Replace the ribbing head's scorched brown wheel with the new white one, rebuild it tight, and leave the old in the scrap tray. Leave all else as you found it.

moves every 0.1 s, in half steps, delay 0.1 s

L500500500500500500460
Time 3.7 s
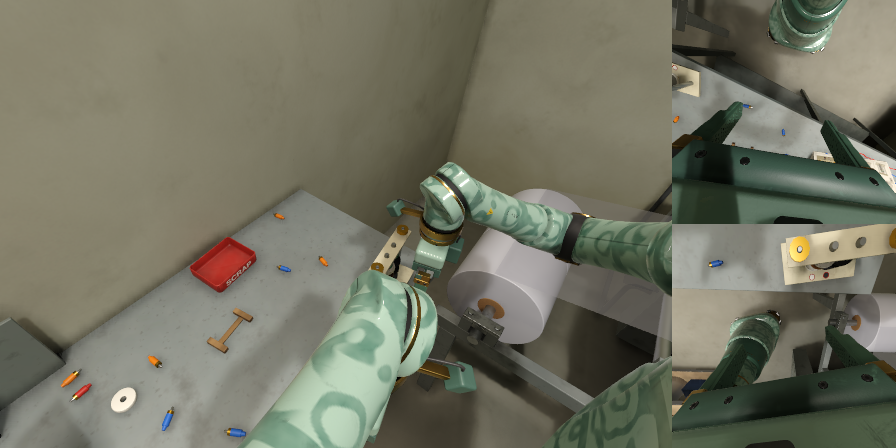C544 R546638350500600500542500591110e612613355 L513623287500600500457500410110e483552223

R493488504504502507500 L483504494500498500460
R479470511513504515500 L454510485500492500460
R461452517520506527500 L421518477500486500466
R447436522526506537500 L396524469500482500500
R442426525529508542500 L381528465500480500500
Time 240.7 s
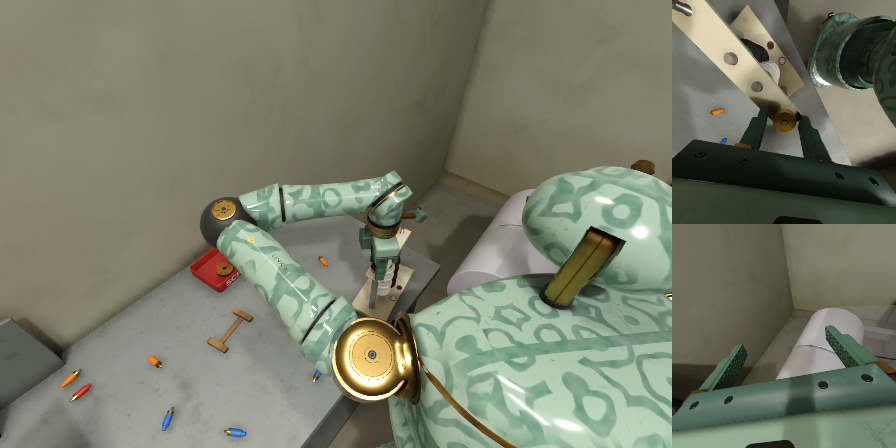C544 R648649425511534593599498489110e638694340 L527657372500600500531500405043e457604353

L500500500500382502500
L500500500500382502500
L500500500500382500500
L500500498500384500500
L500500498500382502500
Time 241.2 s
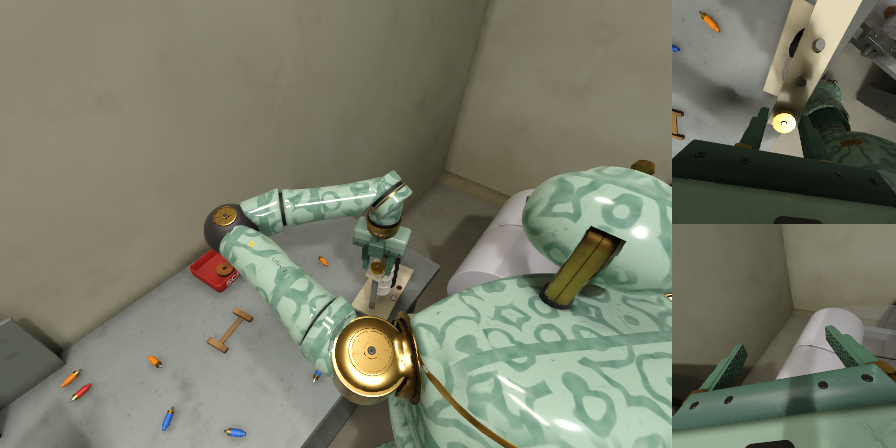C544 R648649425511534593599498489110e638694340 L527657372500600500599500483043e457609354

L500498498500384502500
L500498498500384502500
L500500498500382502500e503514505
L500500500501384502500
L500500500501384502500
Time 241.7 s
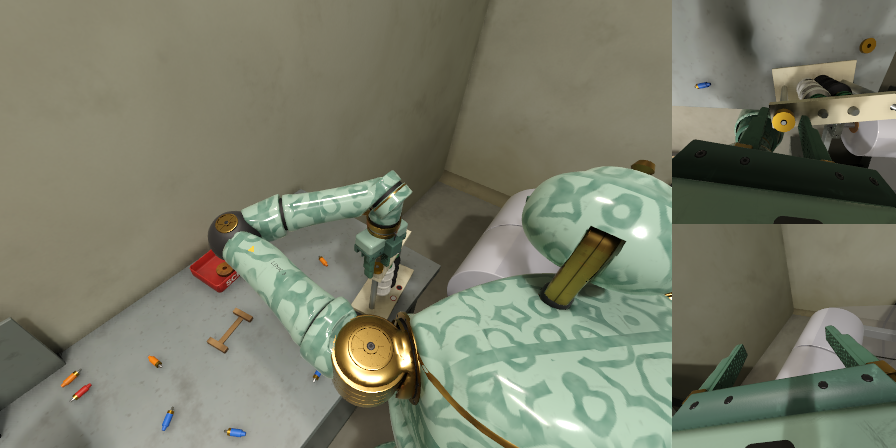C544 R648649425511534593599498489110e638694340 L527657372500600500562500579043e458613356

L500500498500384500500
L500500498500388500500
L500500498500410500500
L500500498500440502460
L500500500500470500460
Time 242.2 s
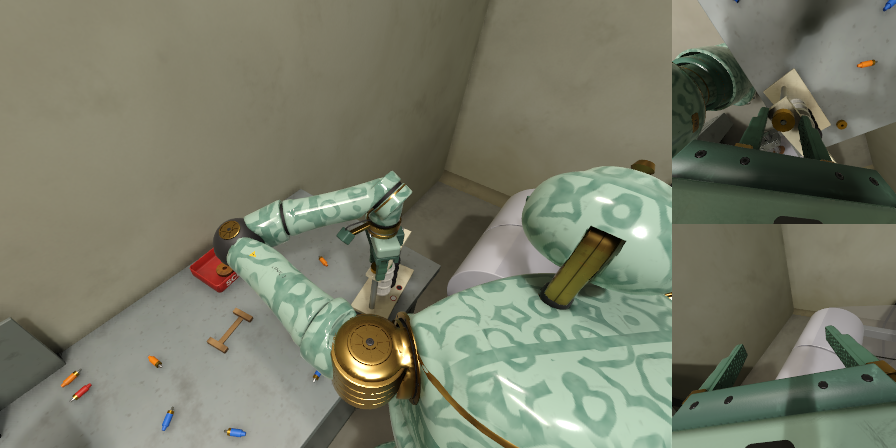C544 R648649425511534593599498489110e638694340 L527657372500600500473500596040e458619357

L500500500500490500472
hold
hold
hold
L500500500500548500500
L500500500500596500500
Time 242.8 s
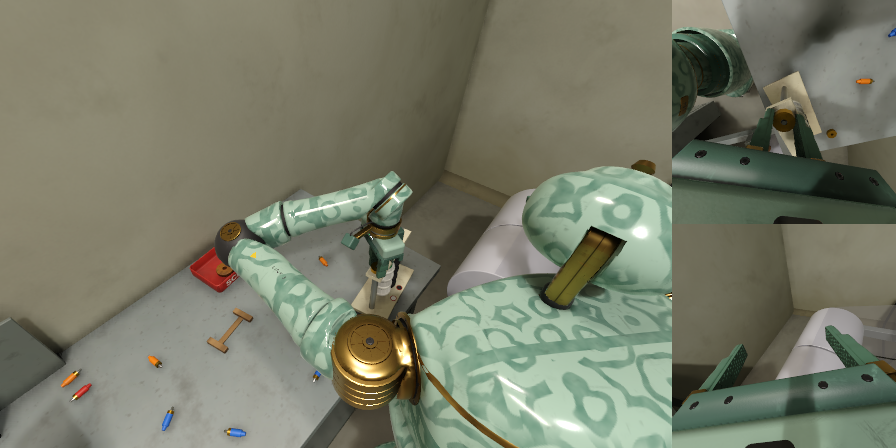C544 R648649425511534593599498489110e638694340 L527657372500600500465500594028e458619357

L500500500500616500500
L500500500499616498500
L500500500499616498500
L500500500500616500500
L500500500500616500500
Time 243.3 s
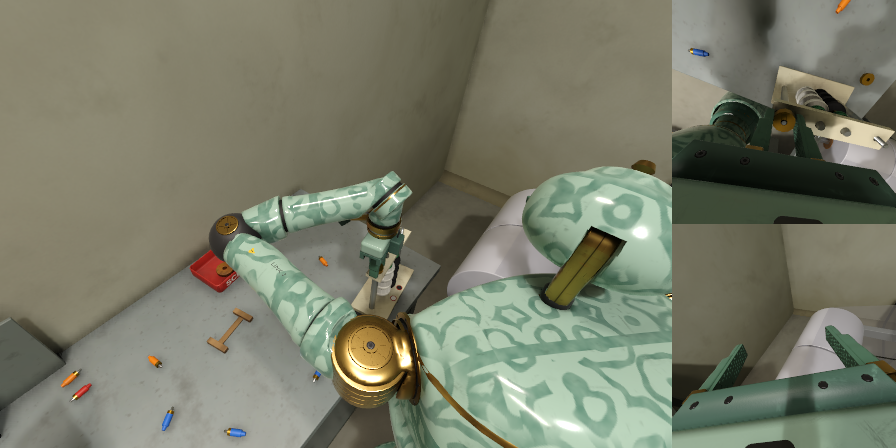C544 R648649425511534593599498489110e638694340 L527657372500600500559500581028e457613356

L500500502500616498500
L500500502500616498500
L500500502500616498500
L500500502500616498500
L500500502500618498500
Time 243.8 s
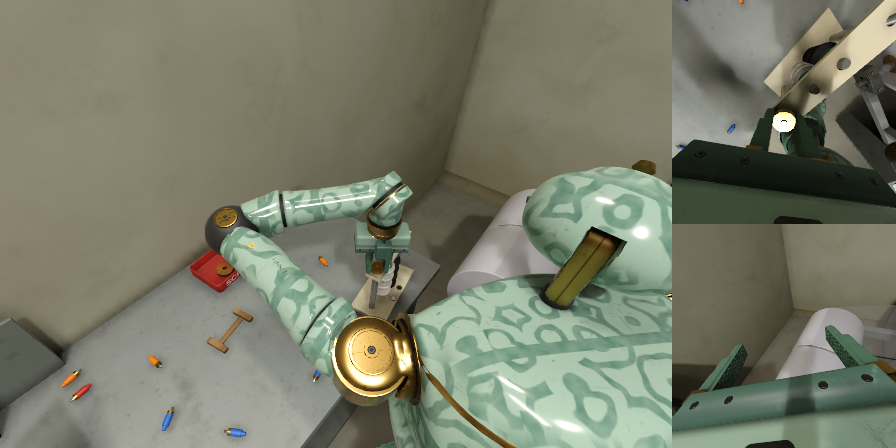C544 R648649424511534593599498489110e638694340 L527657372499600500597500478028e457607354

L500500502500616498500
L500498502500616498500
L500498502500616498500
L500498500499616498500
L500498500499616498500
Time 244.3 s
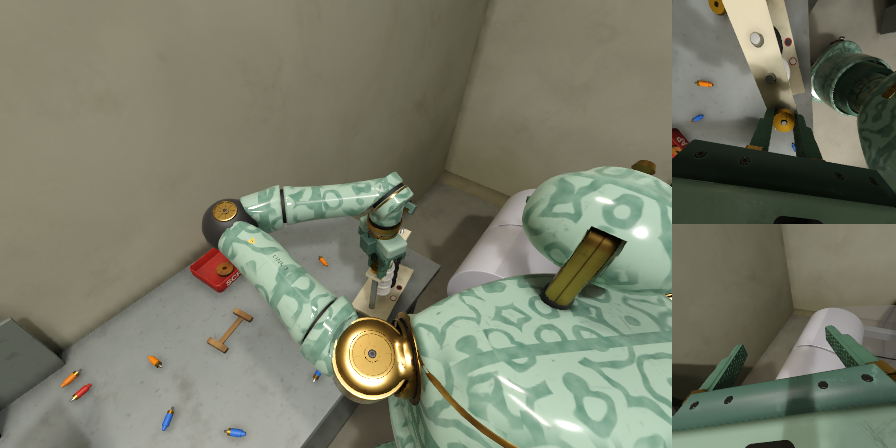C544 R648649424511534593599498489110e638694340 L527657372499600500528501404028e457603353

L500498500499616498500
L500498500499616498500
L500498500499616498500
L500498500498618500500
L500498500500616500500
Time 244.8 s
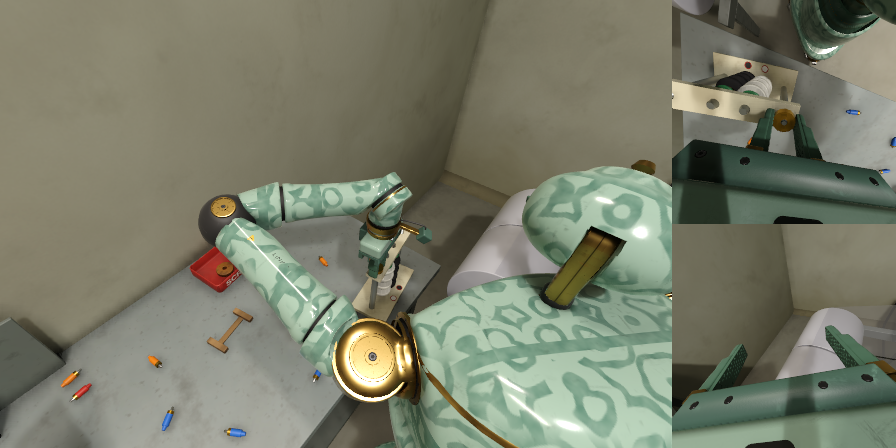C544 R648649425511534593599498489110e638694340 L527658372500600500429500430028e457599352

L500498500500616500500e503478495
L500498500500614500500
L500498500500592500500
L500498500500568500515
L500498500500536498500
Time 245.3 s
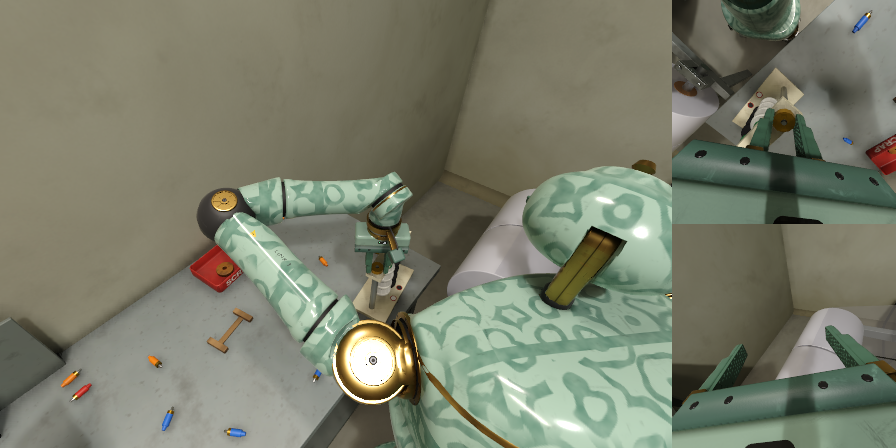C544 R648649425511534593599498489110e638694340 L527658372500600500401500517028e458596351

L500498500500514498500
L500500500500502500500
L500500500500492502500
L500500500500452502500
L500500498500408500500
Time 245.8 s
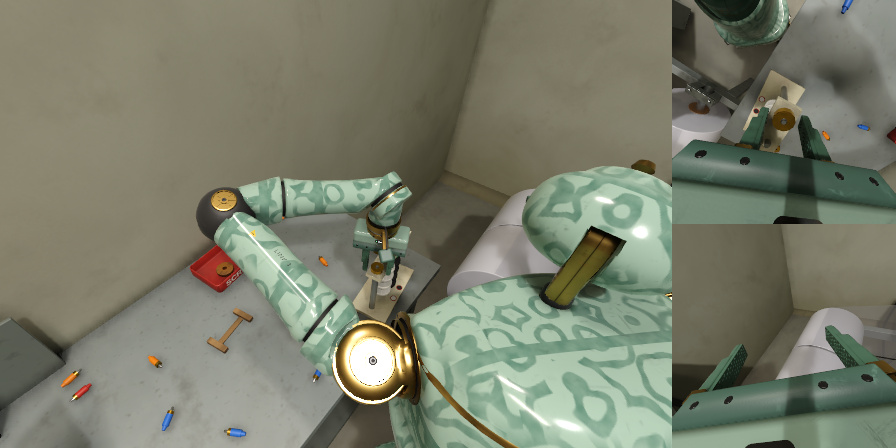C544 R648649425511534593599498489110e638694340 L527657372500600500402500522043e458596352

L500500498500386500500
L500498498500382500500
L500498500500382500500
L500500498500384502500
L500500498500384502500
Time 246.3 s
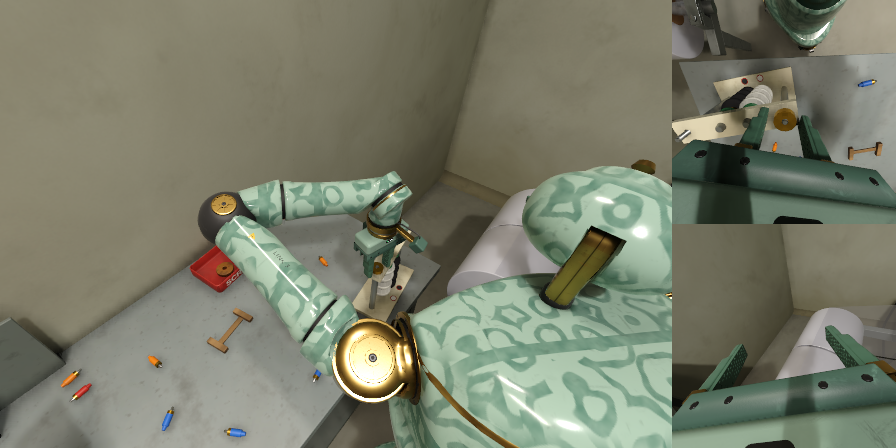C544 R648649425511534593599498489110e638694340 L527657372500600500431500427043e458600353

L500500500500382500500
L500500500502382500500
L499500498500382502500e498508501
L500498498500384502500
L500498498500382500500
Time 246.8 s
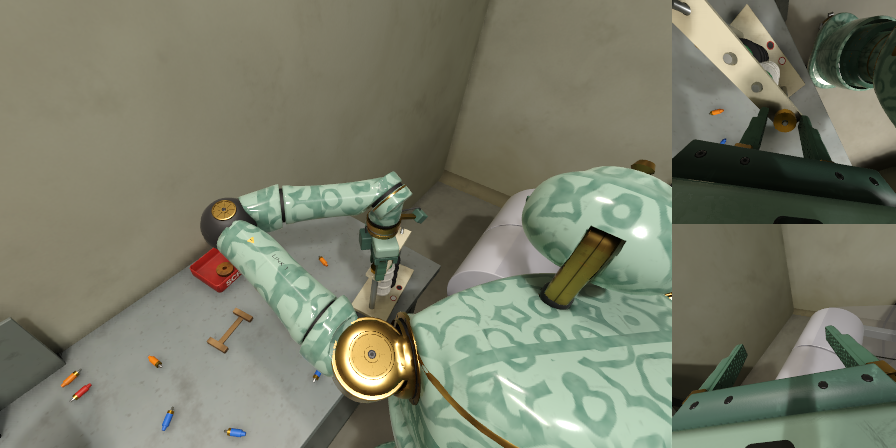C544 R648649425511534593599498489110e638694340 L527658372500600500521500402043e457603353

L500500498502382500500
L500500500501384502500
L500500500500384502500
L500500500500382500500
L500500498500382500500
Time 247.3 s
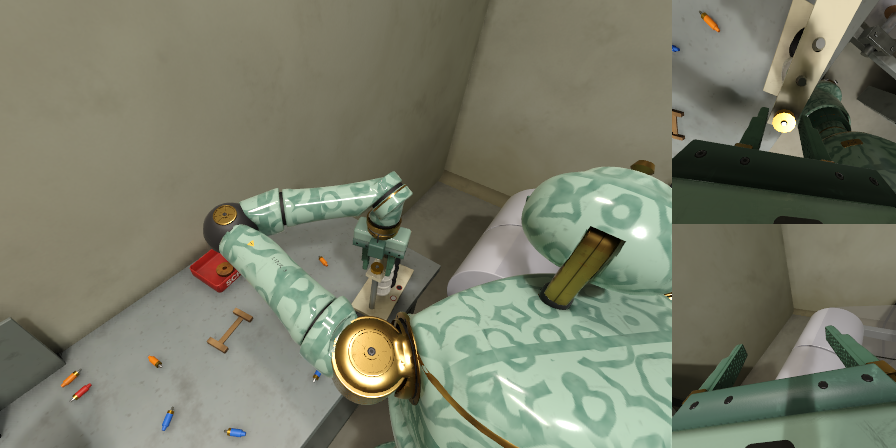C544 R648649425511534593599498489110e638694340 L527657372500600500596500472043e457607354

L500500498500382502500
L500500498500384502500
L500498500500384502500
L500498498500382502500
L500500498500382502500
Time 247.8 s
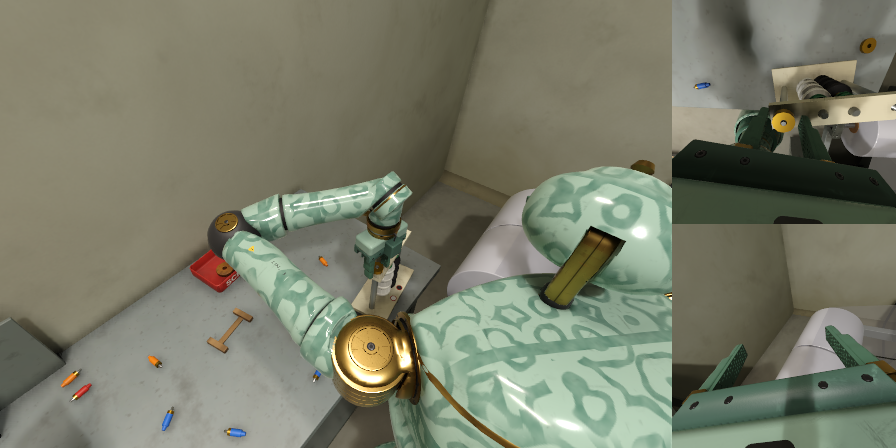C544 R648649425511534593599498489110e638694340 L527657372500600500562500578043e458614356

L500500498502382500500
L500500500502388500500
L500500500500412502500
L500500500498440501460
L500500498500470500460
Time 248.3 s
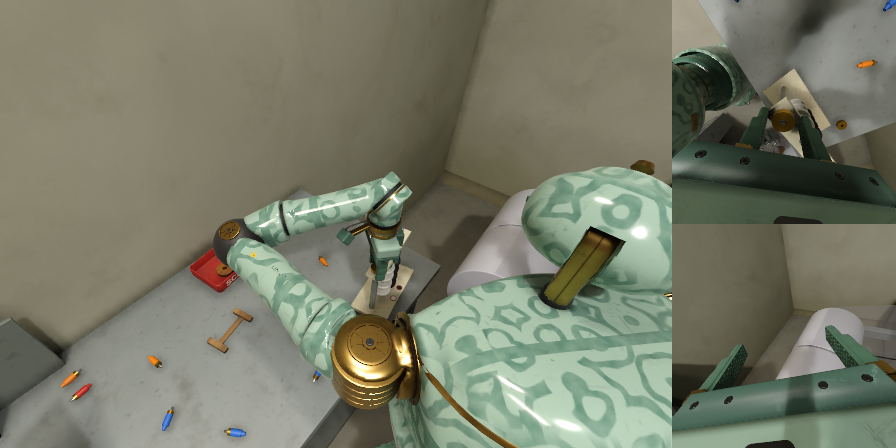C544 R648649425511534593599498489110e638694340 L527657372500600500473500596043e458619357

L500500498500490500460
hold
hold
hold
L500500500500548500500
L500500500500594498500
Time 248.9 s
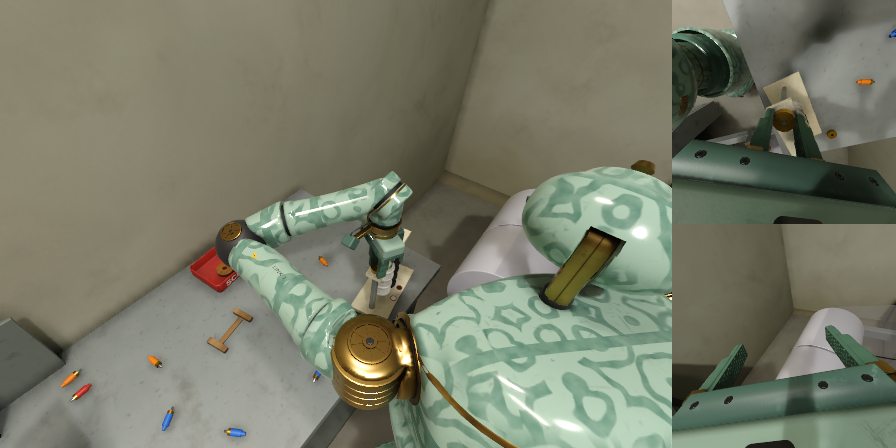C544 R648649425511534593599498489110e638694340 L527657372500600500468500595028e458618357

L500500500500612498500
L500500500500614498500
L500500500500614498500
L500500500500614498500
L500500502500616498500
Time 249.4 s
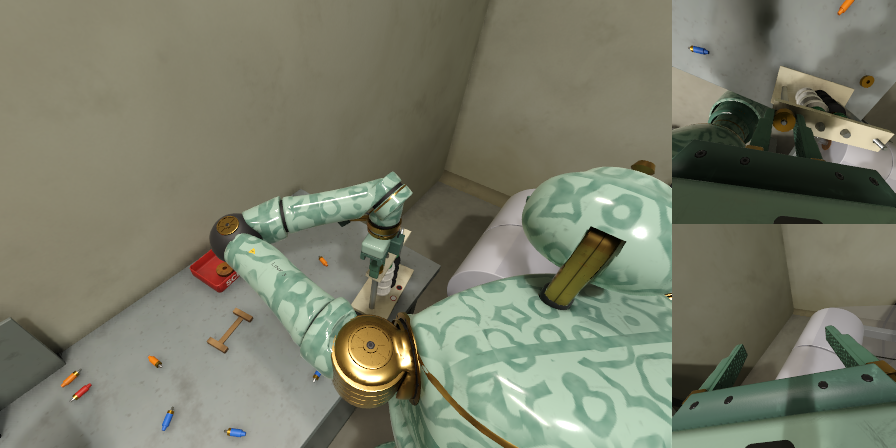C544 R648649425511534593599498489110e638694340 L527658372500600500565500576028e457613356

L500500502500614498500
L500500502500614498500
L500500502500614498500
L500500502500614498500
L500500502500614498500
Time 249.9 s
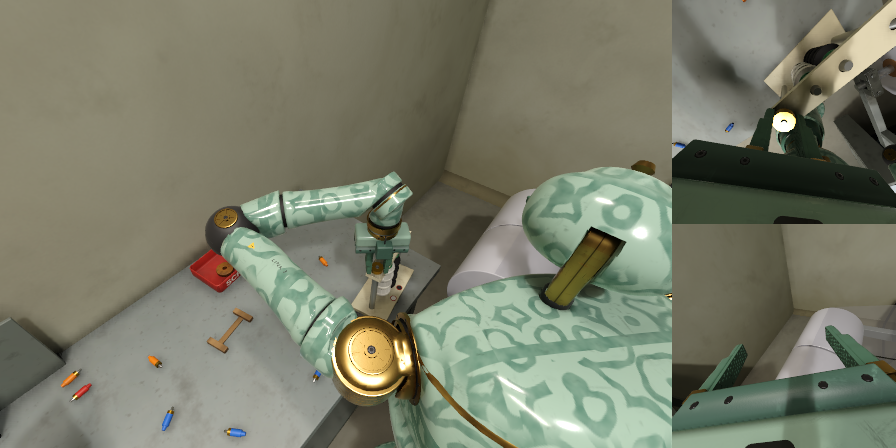C544 R648649424511534593599498489110e638694340 L527658372499600499600500492028e457608355

L500500502500614498500
L501500502501614496500
L501500502501614496500
L501500502499614498500e498480493
L500500502499614498500
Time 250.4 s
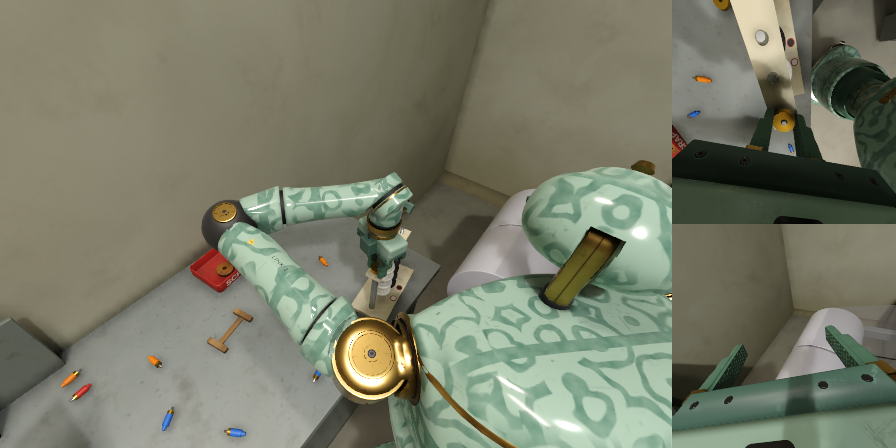C544 R648649424511534593599498489110e638694340 L527658372500600500533500406028e457603353

L500500500499614498500
L500500500500614500500
L502500500500614500500
L502500500500614500500
L500498500500610500500
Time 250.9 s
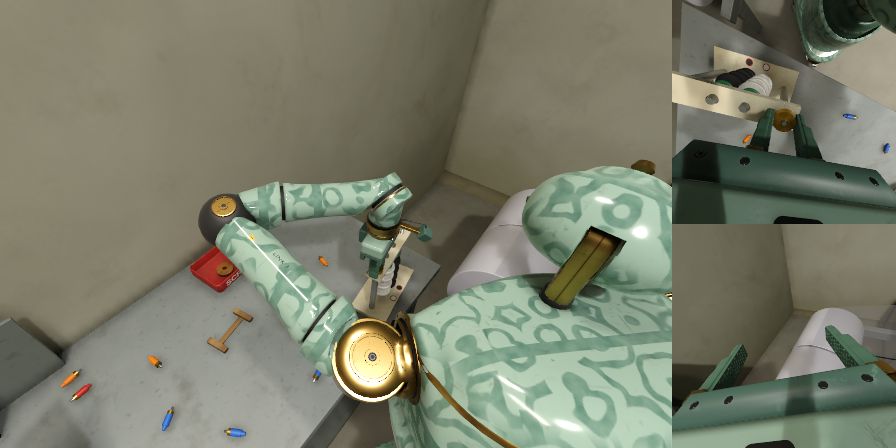C544 R648649425511534593599498489110e638694340 L527658372500600500435500424028e458599352

L500498500499590498500
L500498500498566500500
L500498500500538500500
hold
hold
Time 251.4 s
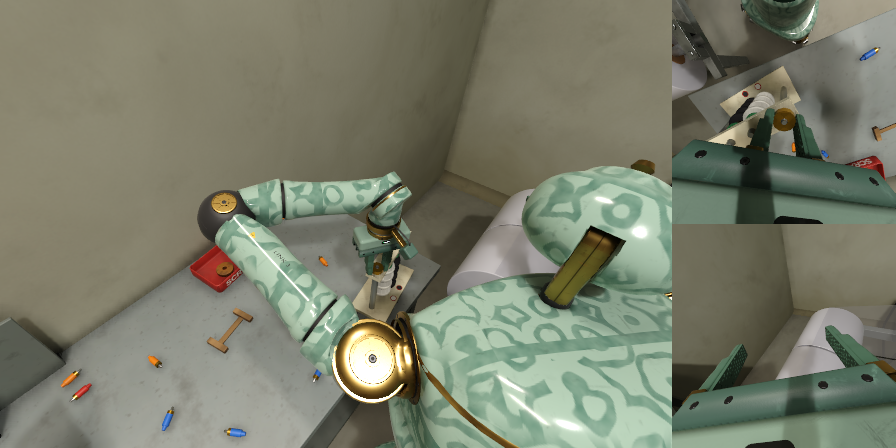C544 R648649425511534593599498489110e638694340 L527658372500600500403500474027e458598352

L500500498500530500500
L500500498500554500500
L500500498500542500500
hold
L500498500500506500500
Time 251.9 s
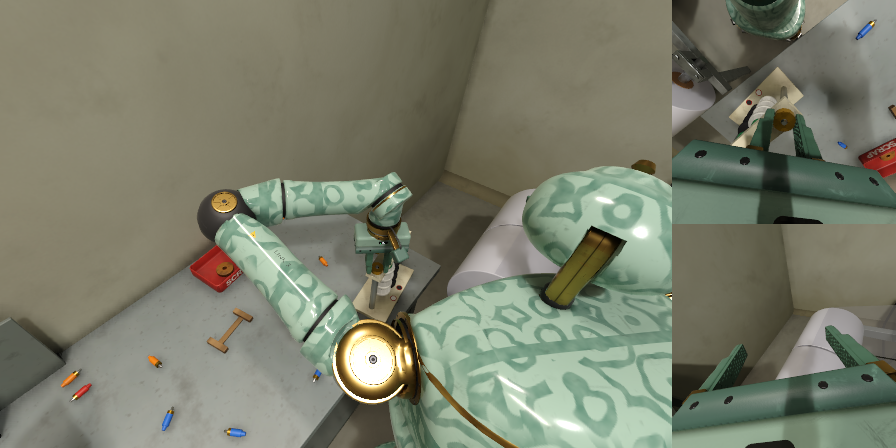C544 R648649425511534593599498489110e638694340 L527658372500600500400500498027e458597352

hold
hold
L500498500500504500517
hold
hold
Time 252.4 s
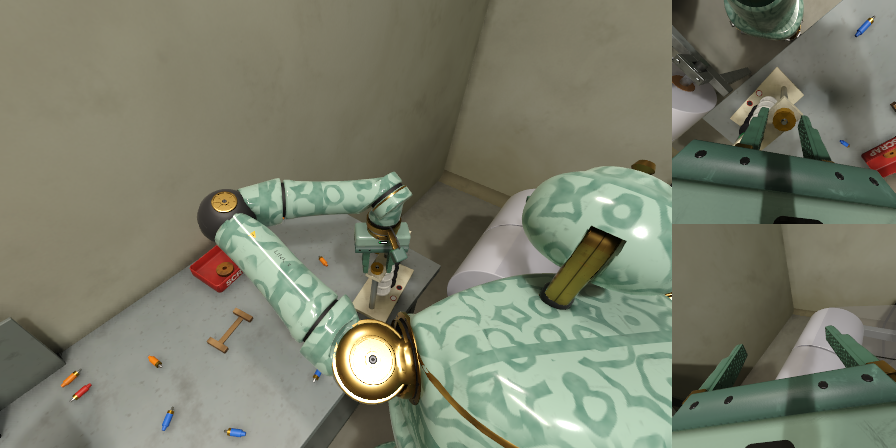C544 R648649425511534593599498489110e638694340 L527658372500600500400500500044e458597352

L500500498
L500496498500500500500
L500472500500498500500
L501448504500492500500
L504450515500470500500
L506466526500446500500
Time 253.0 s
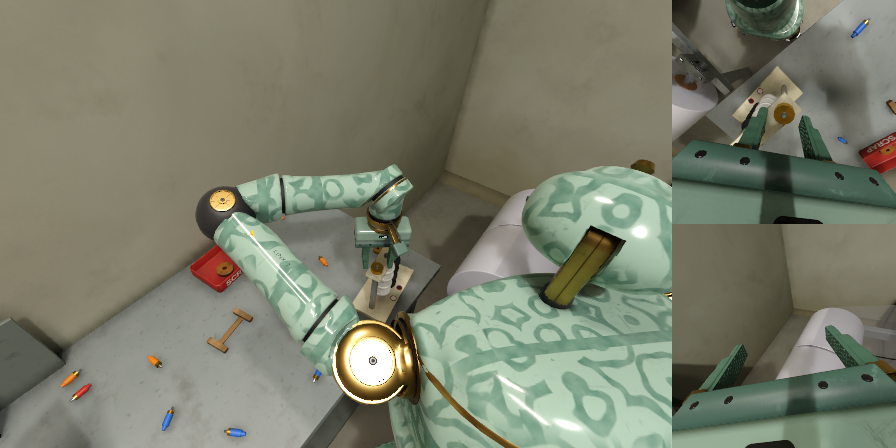C544 R648649425511534593599498489110e638694340 L527651373500600500400500495044e459593351

L508486543500418500500
L510498554500398500500e523498522
L510506560500388502500e528500527
L510506560501384502500e528508529
L510508560501382502500
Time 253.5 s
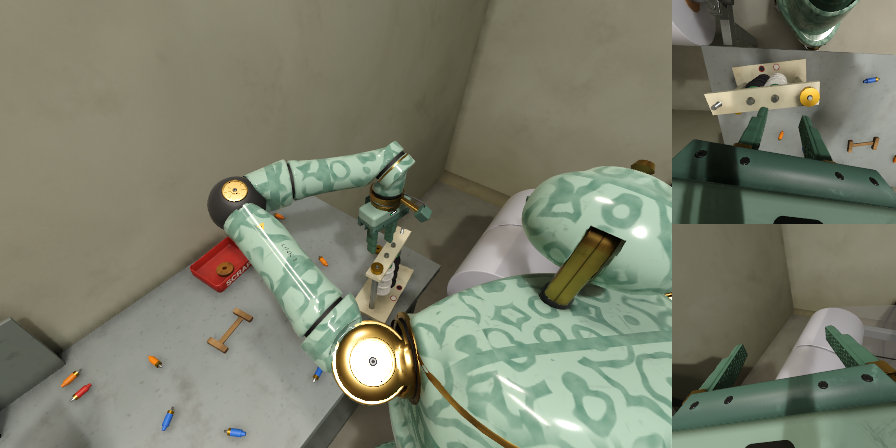C544 R648649425511534593599498489110e638694340 L530648384500600499429499429044e463593355

L512508561502382500500
L512508561502384500500
L510508560502384500500
L510512560502384500500
L512516562501384502500
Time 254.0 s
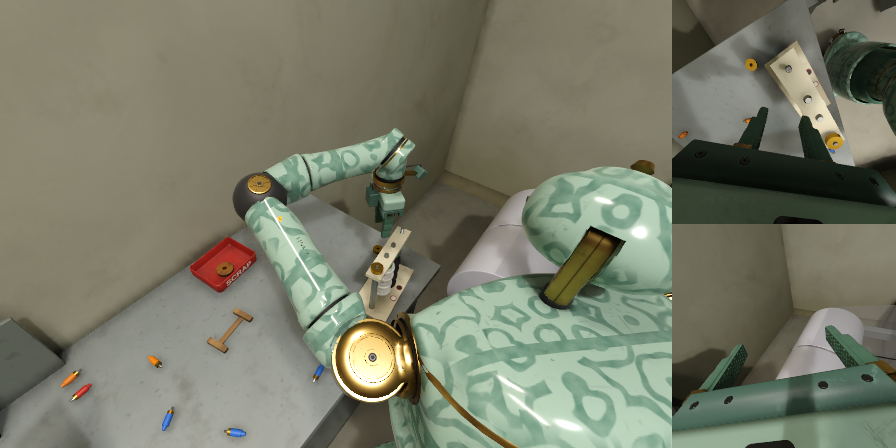C544 R648649425511534593599498489110e638694340 L533651402500600499539499408044e472598364

L512522561501384502500
L512530561502384500500
L511546558502386500500
L509564556501394502500
L508590543501418502500
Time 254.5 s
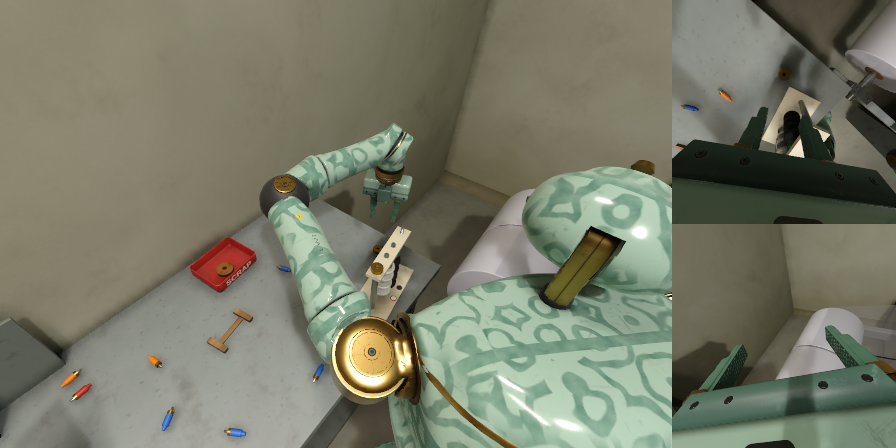C544 R648649425511534593599498489110e638694340 L536659418500600499599500488044e482607372

L506612528504442501500
L501610513504470501500
L499594504
L500566498
L500542498
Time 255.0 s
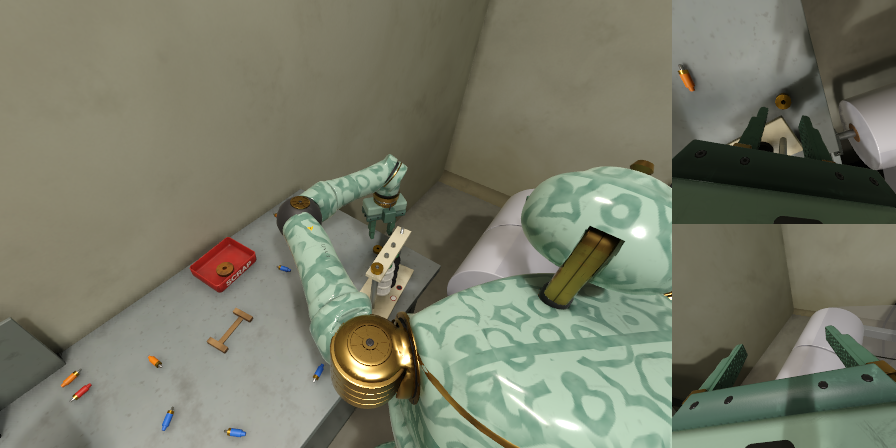C544 R648649425511534593599498489110e638694340 L537685424500600500597500525044e485623374

L500520498
hold
L500500498500500500500
L498498500
hold
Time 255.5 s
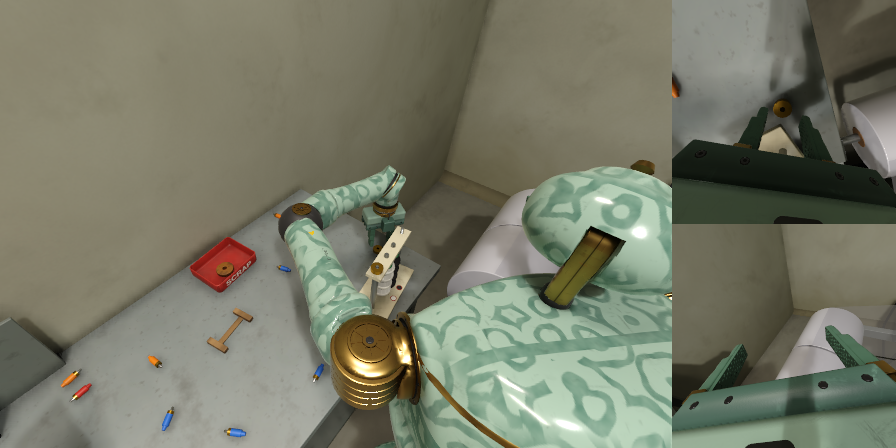C544 R648649425511534593599498489110e638694340 L537689424500600500597500524044e485624374

hold
hold
L500520498500508500500
L499540498500514500500
L499542498500510500500
L500530498
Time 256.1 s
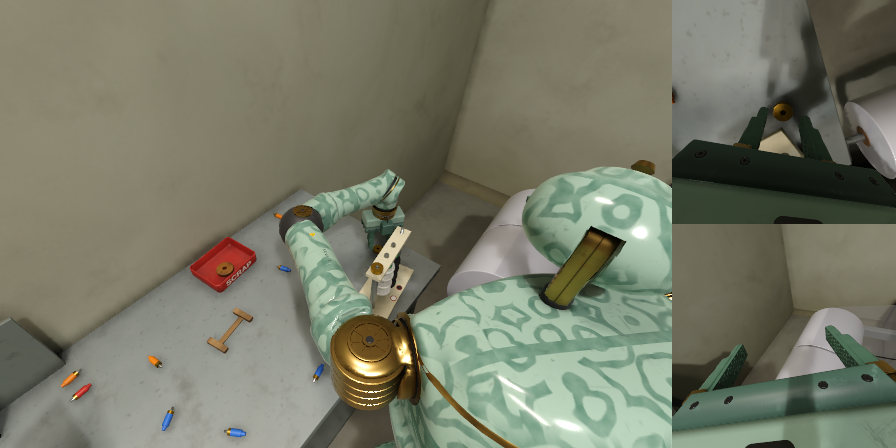C544 R648649425511534593599498489110e638694340 L537694424500600500598500518044e485627374

L500520498
L500512498
hold
hold
L500500500500500500460
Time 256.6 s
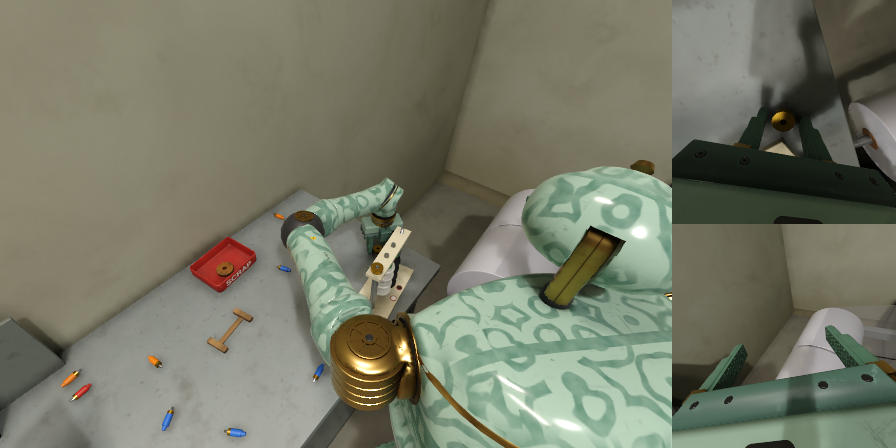C544 R648649425511534593599498489110e638694340 L537698424500600500598500518044e486629374

L500500500500500500460
L500500498500500500465
L500498498
hold
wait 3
L500470500
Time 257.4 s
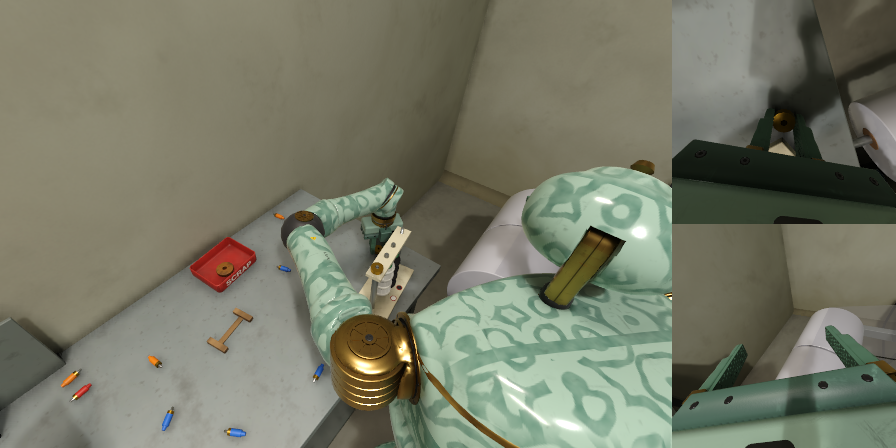C544 R648649425511534593599498489110e638694340 L537698424500600500598500518027e486629374

L500436500
L500402500
L500384498
L503372497
L506372491
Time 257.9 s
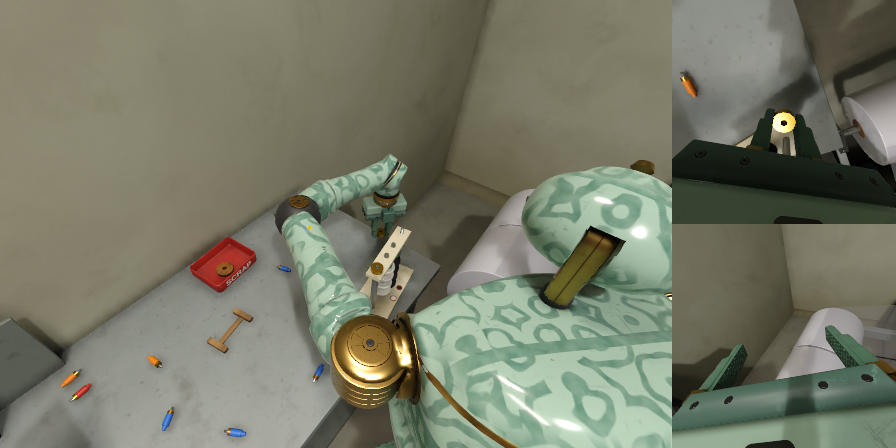C544 R648649425511534593599498489110e638694340 L537673423500600500598500518027e484615374

L516380469
L528396443
L537428424
L541458417499500498500
L531482431e491500496
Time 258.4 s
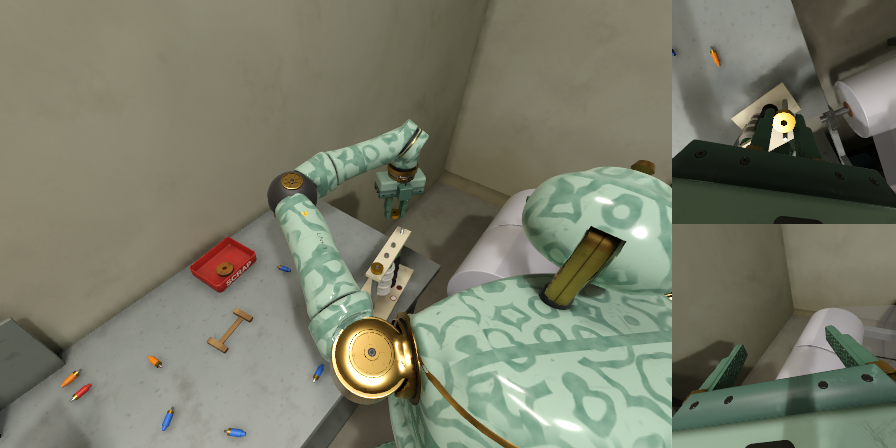C544 R648649425511534593599498489110e638694340 L544651409500600501598500518027e482602371

L522492452e496504499
L515498471e503504503
L509500481e503504503
hold
L501498496
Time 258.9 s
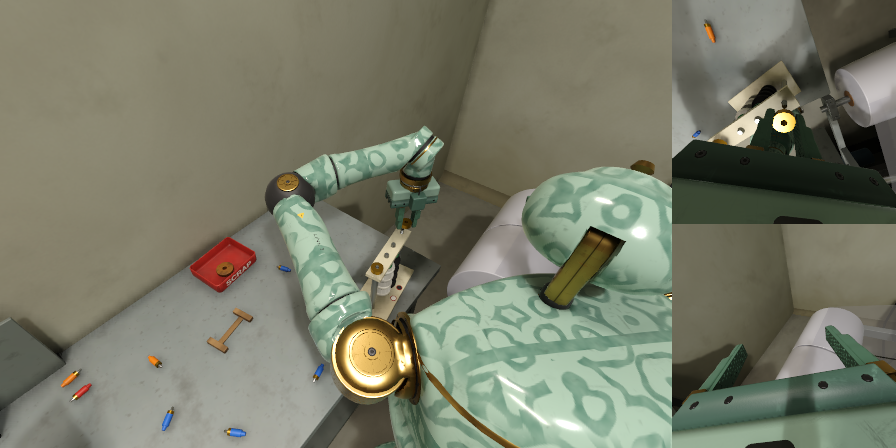C544 R648649425511534593599498489110e638694340 L547650401500600500598500518027e482602371

hold
hold
hold
L496502507500500502500
L495506513
L497508514
